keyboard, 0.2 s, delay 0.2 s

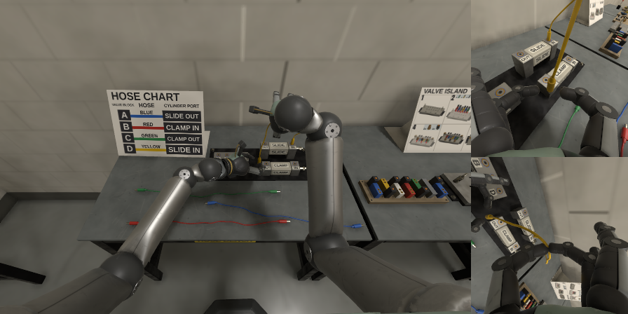R 140 408 523, 8 65 76, 16 -76 63, 0, tips 0 -10 130, 23 77 145, 0 5 131, -23 78 145. L 88 607 508, 74 43 51, 60 -8 -80, 30, tips 0 25 129, 23 -102 129, 0 -23 130, -23 -102 129. Base. Camera 721, 0 75 66, 100 0 0

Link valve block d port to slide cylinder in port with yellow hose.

L> d3 w2 x6 thumb 0 -2 -1 index 0 -3 -3 middle 0 0 1 ring 0 -2 -1
